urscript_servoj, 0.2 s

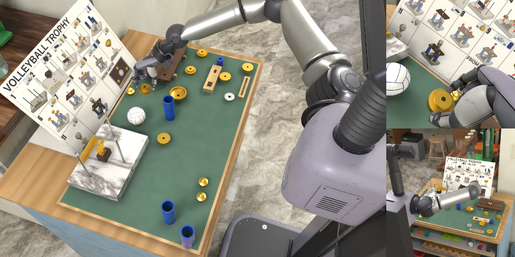R joints 109 56 46 83 -55 -24 7, 591 -230 86, -3 37 -93, 100 9 0, 24, tips 13 11 104, 13 59 105, 5 37 54, -8 36 48. Torso joints 755. Base. Camera 207 372 866, 19 -53 -83, -94 -33 -1
servoj([1.9033, 0.9759, 0.8070, 1.4558, -0.9635, -0.4149, 0.1170])
rq_move(179)
set_thumb([0.013, 0.011, 0.104])
set_index([0.013, 0.059, 0.105])
set_middle([0.005, 0.037, 0.054])
set_ring([-0.008, 0.036, 0.048])
set_torso([0.755])
set_base([0.000, 0.000, 0.0000])

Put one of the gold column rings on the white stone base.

servoj([2.0633, 0.9611, 0.7420, 1.5104, -0.9994, -0.4732, 0.2390])
rq_move(227)
set_thumb([0.014, 0.019, 0.104])
set_index([0.014, 0.052, 0.104])
set_middle([0.005, 0.037, 0.053])
set_base([0.000, 0.000, 0.0003])
